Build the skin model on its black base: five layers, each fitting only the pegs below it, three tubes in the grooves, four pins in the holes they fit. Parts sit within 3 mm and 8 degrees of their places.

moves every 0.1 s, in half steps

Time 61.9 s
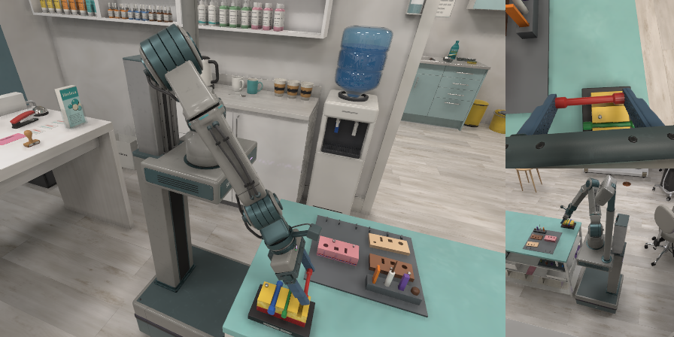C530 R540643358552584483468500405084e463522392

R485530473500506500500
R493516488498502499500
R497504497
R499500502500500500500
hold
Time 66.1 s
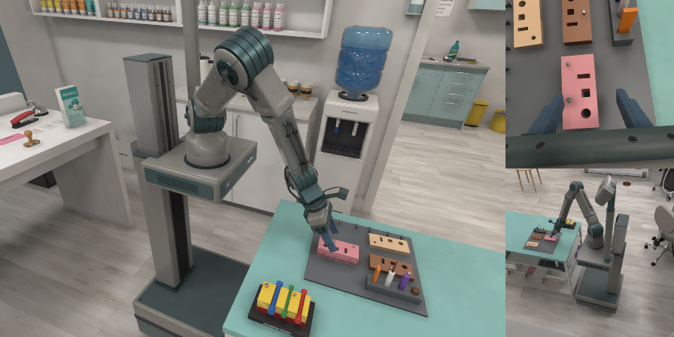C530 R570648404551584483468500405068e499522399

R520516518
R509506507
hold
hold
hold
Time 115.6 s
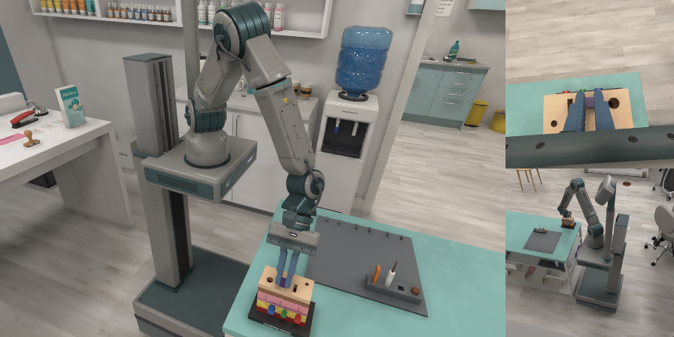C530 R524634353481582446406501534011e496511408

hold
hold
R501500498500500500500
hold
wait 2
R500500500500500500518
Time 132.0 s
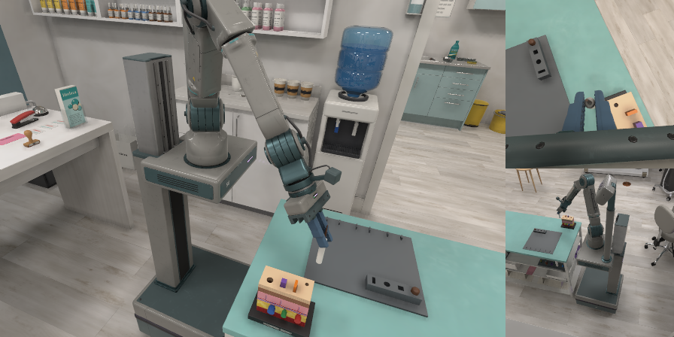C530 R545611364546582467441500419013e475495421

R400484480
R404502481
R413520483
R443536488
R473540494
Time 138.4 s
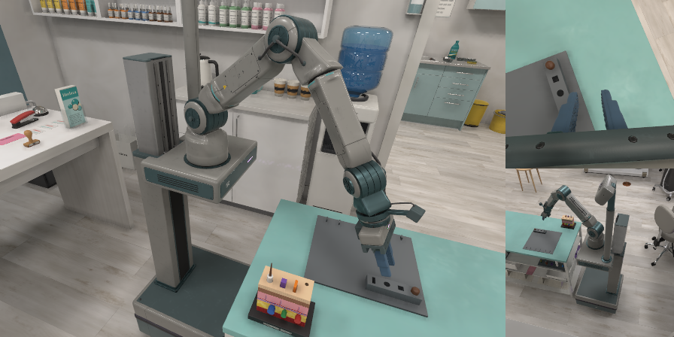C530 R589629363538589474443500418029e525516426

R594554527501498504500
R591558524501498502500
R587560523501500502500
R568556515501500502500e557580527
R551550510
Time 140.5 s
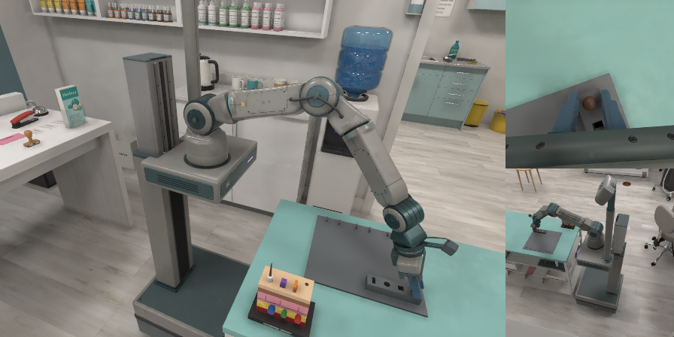C530 R618656368536590476444500417019e548548432

hold
hold
R500486500
R498460499
R480442496
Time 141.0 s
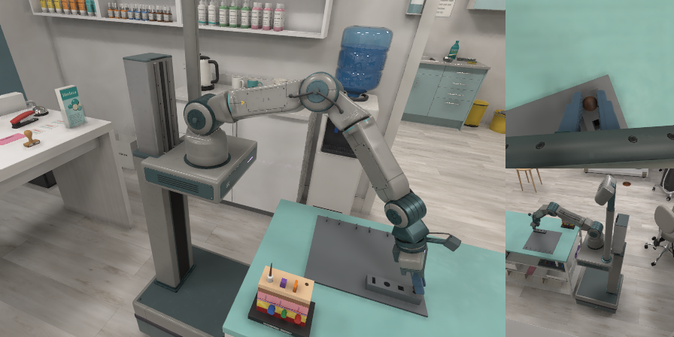C530 R617650368536590476444500417018e548546433

R450440494
R422448488
R408456486502502501500
R404462487
R404466487
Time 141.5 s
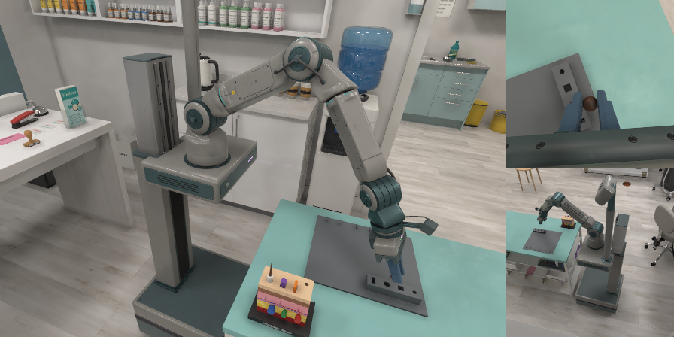C530 R595638365536590476444500417018e535526429

R402470485499500502500e432440470
R402472485e428444469
R402472486
R400474486
R400476486
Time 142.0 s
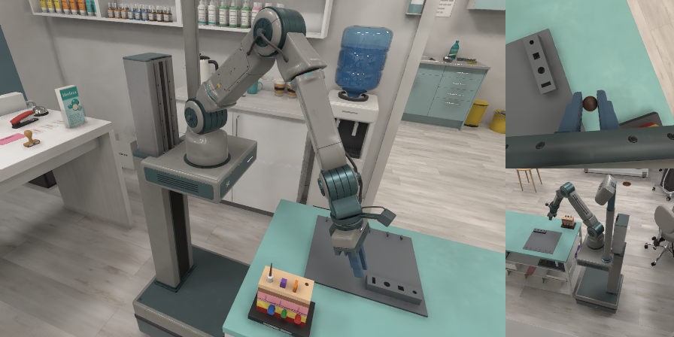C530 R568630362535590475443499417018e515511421

R400476486501502502500
R402480486
R406484486
R418494487
R440506491
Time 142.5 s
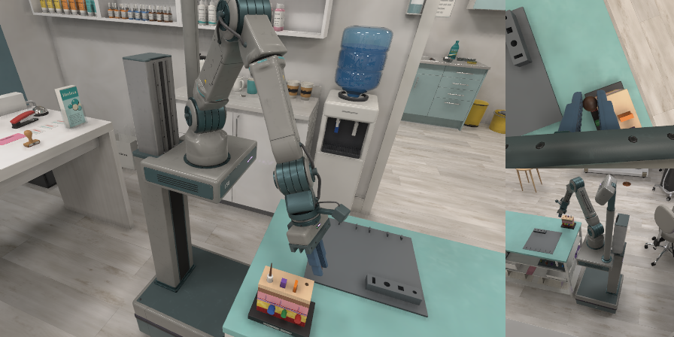C530 R544626358534591475443499418018e496503417

R466512494
R484508498
hold
hold
R500500500
hold
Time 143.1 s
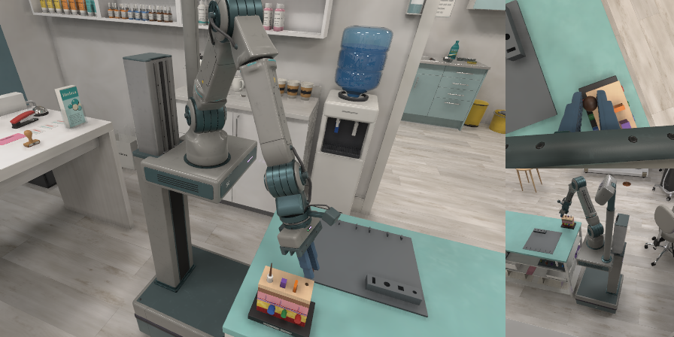C530 R541628358534591475443499418018e492503415

hold
R498510487
R494518477500498500500
R495520482
R500518494
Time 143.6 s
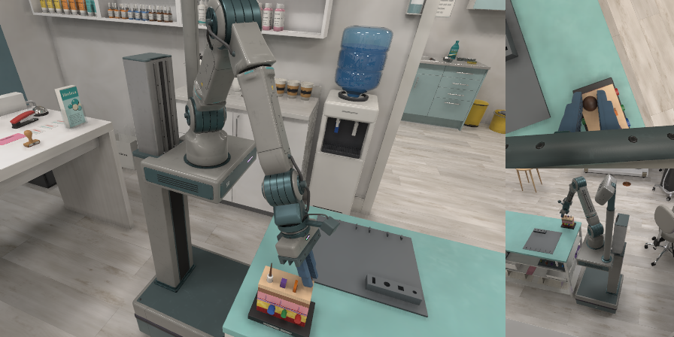C530 R540631355534591476444500417018e491506411

R502518501
R502518501
R500512500
hold
hold
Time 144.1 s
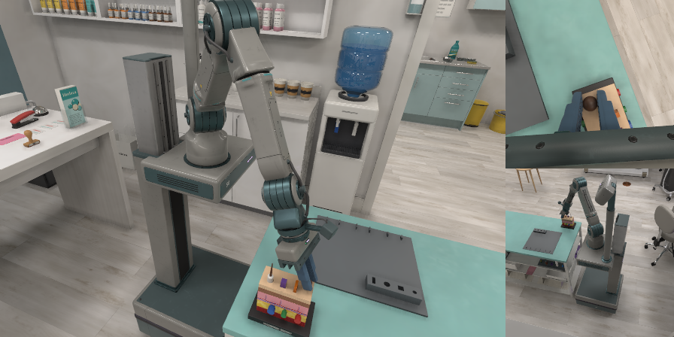C530 R540634355535591476444499417018e490508408

R500502500500500500514
R500502500500500500510
R500502500
hold
R499496502
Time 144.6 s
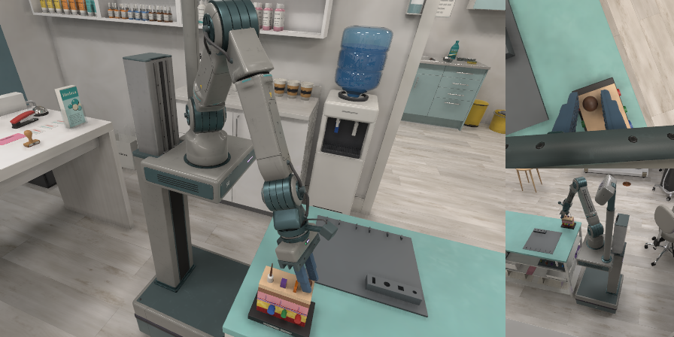C530 R540634355535591476443499417028e490508408

R495472505
R486446513
R477428531
R468424547
R463428558
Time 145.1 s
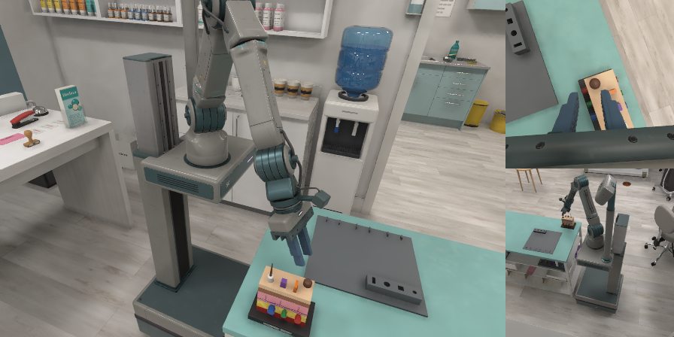C530 R535618362535590475443499418028e488497421

R463436562
R468450555
R475466545
R487482525
R495492509
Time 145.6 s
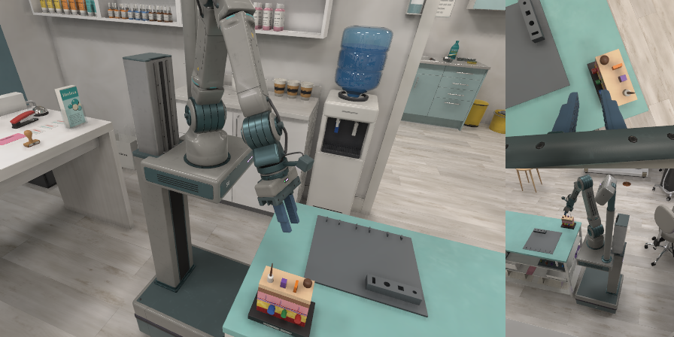C530 R528608374535590475443499418028e482488438

hold
hold
hold
hold
hold
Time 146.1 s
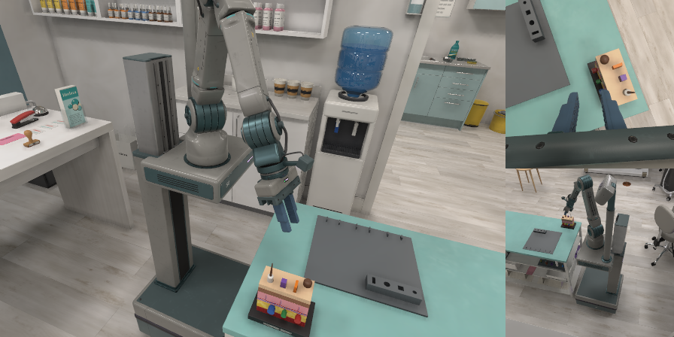C530 R528608374535591476443499418028e482488439

hold
hold
hold
hold
hold
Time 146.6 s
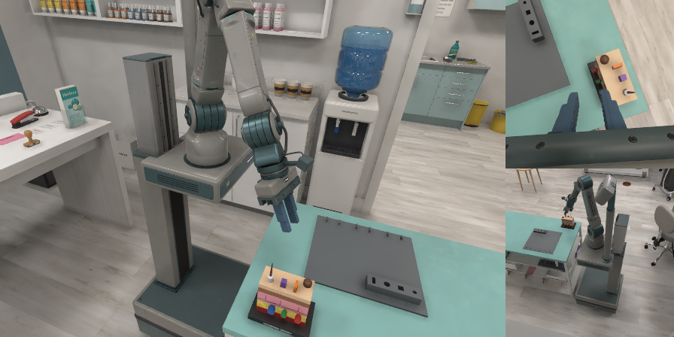C530 R528608374535591476443499418028e482488438

done
